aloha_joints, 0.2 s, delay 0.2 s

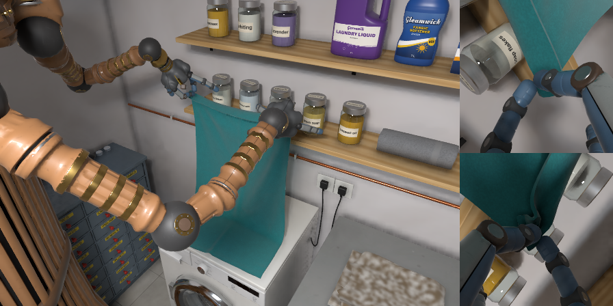R joints 18 45 -61 84 60 -42 -6, 839 186 1439, 45 79 -42, 43 22 88, 1, tips 0 -6 176, 116 0 177, -1 14 178, -124 0 174. L joints -80 -54 85 143 25 -100 84, 525 499 1452, 51 37 -78, -36 -72 -59, 0, tips 0 9 175, 116 0 177, 3 -10 176, -115 0 177. Torso joints 801. Camera 445 -861 2014, 14 83 -55, 98 -19 -3
[-1.391, -0.944, 1.475, 2.502, 0.430, -1.750, 1.474, 0.00, 0.000, 0.009, 0.175, 0.116, 0.000, 0.177, 0.003, -0.010, 0.176, -0.115, 0.000, 0.177, 0.323, 0.789, -1.065, 1.461, 1.042, -0.735, -0.101, 0.00, 0.000, -0.006, 0.176, 0.116, 0.000, 0.177, -0.001, 0.014, 0.178, -0.124, 0.000, 0.174, 0.801]

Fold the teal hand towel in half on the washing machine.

[-1.369, -0.906, 1.436, 2.494, 0.336, -1.726, 1.422, 0.00, 0.000, -0.006, 0.165, 0.116, 0.000, 0.177, 0.000, 0.015, 0.158, -0.115, 0.000, 0.177, 0.305, 0.779, -1.063, 1.439, 1.006, -0.693, -0.098, 0.00, 0.000, 0.011, 0.164, 0.116, 0.000, 0.177, 0.000, -0.016, 0.157, -0.130, 0.000, 0.170, 0.801]
